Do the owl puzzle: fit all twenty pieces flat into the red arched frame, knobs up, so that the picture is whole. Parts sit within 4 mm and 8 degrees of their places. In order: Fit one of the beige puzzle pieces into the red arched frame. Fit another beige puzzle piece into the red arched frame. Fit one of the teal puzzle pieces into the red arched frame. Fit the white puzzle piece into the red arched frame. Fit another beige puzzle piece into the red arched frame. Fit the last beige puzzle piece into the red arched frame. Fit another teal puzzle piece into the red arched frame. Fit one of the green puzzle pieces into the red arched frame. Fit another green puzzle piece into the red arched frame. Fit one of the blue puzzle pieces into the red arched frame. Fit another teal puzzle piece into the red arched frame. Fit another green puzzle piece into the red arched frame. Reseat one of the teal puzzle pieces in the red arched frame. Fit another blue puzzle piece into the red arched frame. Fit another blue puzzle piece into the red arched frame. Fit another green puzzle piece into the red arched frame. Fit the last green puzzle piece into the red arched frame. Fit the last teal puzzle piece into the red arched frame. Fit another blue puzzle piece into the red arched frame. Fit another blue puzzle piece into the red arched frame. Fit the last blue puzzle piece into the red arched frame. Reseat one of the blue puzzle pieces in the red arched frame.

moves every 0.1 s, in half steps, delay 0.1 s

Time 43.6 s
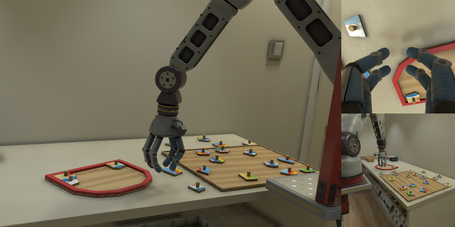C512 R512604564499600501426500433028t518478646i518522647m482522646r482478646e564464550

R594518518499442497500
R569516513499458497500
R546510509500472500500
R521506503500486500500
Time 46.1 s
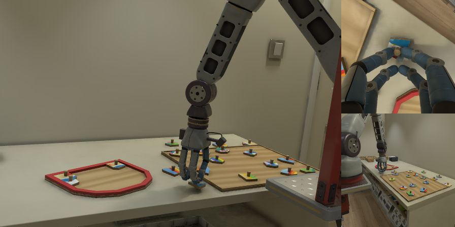C512 R527609567499600500451500413008t518487646i518511646m482506646r482494646e568461553

R465472516500564500500
R454488519500584500500i500488496m500489495r500511495
R446500524500600500500t500509496i500486494m500487494r500513494
R443500526500610500500
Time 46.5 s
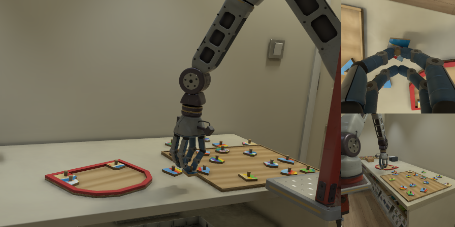C512 R520604570500600500415500447006t518488646i518510646m482506646r482494646e567462554

R442502528500614500500
R442500528500616500500
R442502528500616500500
R443504526500616500500
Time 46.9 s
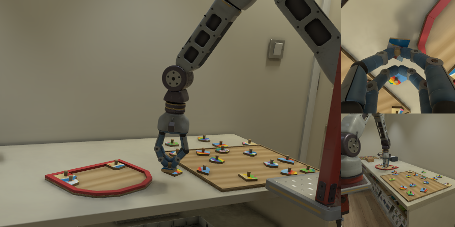C512 R508604576501600500403500526006t518488646i518510646m482506646r482494646e561468557

R443504526499616502500
R440504527501616503500
R441506530500614500500
R442508528500612500500
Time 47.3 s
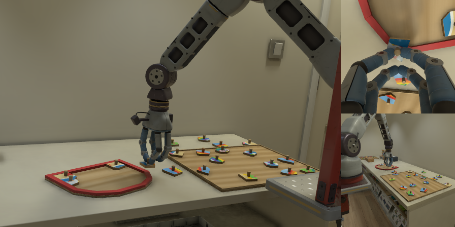C512 R495605582500600500454500589006t518488646i518510646m482506646r482494646e555475560

R450508526500602500500
R458506520502588501500
R470506515502566501500
R479504508500544500500
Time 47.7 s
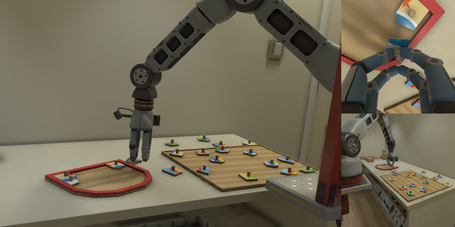C512 R485606587500600500522500598006t518488646i518510646m482506646r482494646e551481562

R490504506500522500500
R496500502
hold
hold
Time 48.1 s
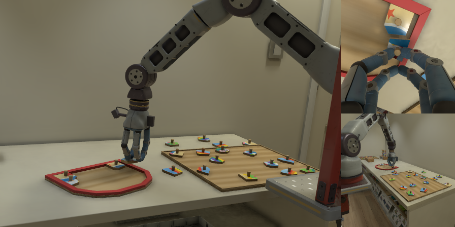C512 R483607588500600500536500593006t518488646i518510646m482506646r482494646e550482563

R501510498500504500500
R503518499500508500500
R503522499
R502520501
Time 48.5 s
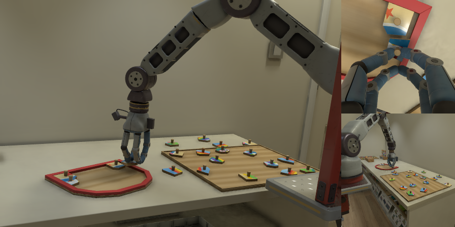C512 R484610588501600500539500592006t518488646i518510646m482506646r482494646e549484563

R502518501
R502512501
R500508500
R500506500
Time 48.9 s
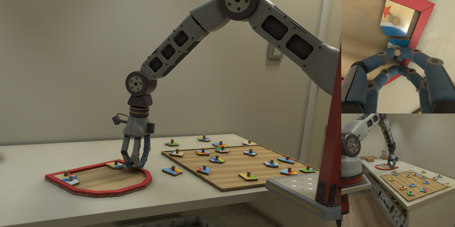C512 R484613588500600500539500592006t518488646i518510646m482506646r482494646e548485564

hold
R502502501
hold
hold
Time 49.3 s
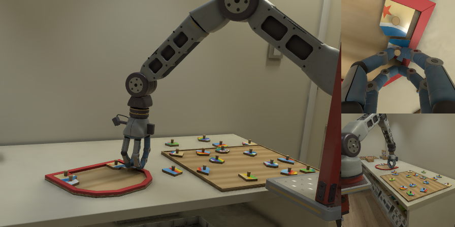C512 R484613588500600500539500592006t518488646i518510646m482506646r482494646e548486564

R500502500t500507498i500489496m500490496r500510496
R498506499t500502500i500496499m500497499r500503499
Rt500499500i500501500m500501500r500499500
hold
Rt500499499
